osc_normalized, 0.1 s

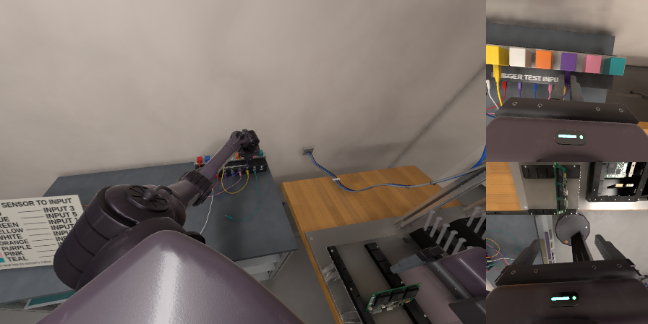R 326 -156 1248, 0 0 -100, -56 -83 0, 110. L 632 493 942, 23 29 -93, 78 -62 0, 10. Base. Head 42 45. Camera 118 58 1592, 52 47 -71, 67 -74 0

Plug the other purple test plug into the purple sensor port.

[-0.002, -0.001, 0.000, 0.000, 0.000, 0.000, -1.00, 0.000, -0.002, 0.001, 0.000, 0.000, 0.000, 0.47, 0.000, 0.000, 0.000, 0.000, 0.000]
